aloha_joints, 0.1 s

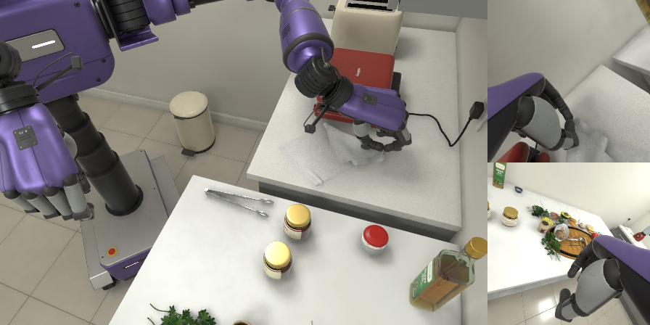R joints 111 10 -85 106 71 -97 94, 657 84 1130, 0 0 -100, 100 0 0, 18, tips 29 51 196, 29 114 198, 11 76 130, -18 70 116, -37 68 105. L joints 115 83 -120 102 33 -70 78, 745 912 950, 11 33 -94, -67 -67 -31, 0, tips 29 -68 195, 32 -91 197, 12 -79 109, -18 -75 98, -39 -73 89. Torso joints 415. Camera 1203 285 1754, -59 21 -78, 42 91 -7
[2.001, 1.441, -2.087, 1.789, 0.581, -1.226, 1.369, 0.00, 0.029, -0.068, 0.195, 0.032, -0.091, 0.197, 0.012, -0.079, 0.109, -0.018, -0.075, 0.098, -0.039, -0.073, 0.089, 1.935, 0.171, -1.481, 1.852, 1.234, -1.691, 1.645, 0.11, 0.029, 0.051, 0.196, 0.029, 0.114, 0.198, 0.011, 0.076, 0.130, -0.018, 0.070, 0.116, -0.037, 0.068, 0.105, 0.415]

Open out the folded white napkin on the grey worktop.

[2.004, 1.441, -2.082, 1.790, 0.584, -1.231, 1.365, 0.00, 0.029, -0.064, 0.195, 0.031, -0.097, 0.197, 0.011, -0.077, 0.117, -0.018, -0.075, 0.103, -0.038, -0.073, 0.094, 1.935, 0.171, -1.481, 1.852, 1.234, -1.691, 1.644, 0.11, 0.029, 0.050, 0.196, 0.029, 0.113, 0.198, 0.011, 0.076, 0.130, -0.018, 0.071, 0.116, -0.037, 0.068, 0.105, 0.415]
